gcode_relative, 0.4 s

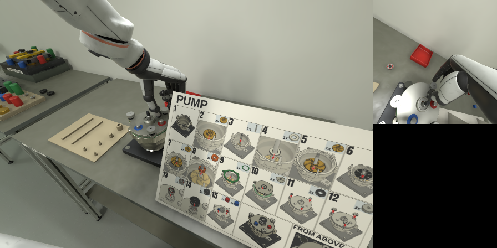R 594 -38 1000, 0 0 -100, 89 -46 0, 17, tips 21 40 177, 22 94 178, 9 62 105, -14 56 94, -31 55 84. Camera 136 -216 1321, 76 17 -63, 18 -98 -5

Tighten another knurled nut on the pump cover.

G91 G1 X0.4 Y0.3 Z0.2 A0.0 B0.0 C0.0 S9.0
M100 (thumb) 0.5 4.4 0.1
M100 (index) -0.1 -6.3 0.4
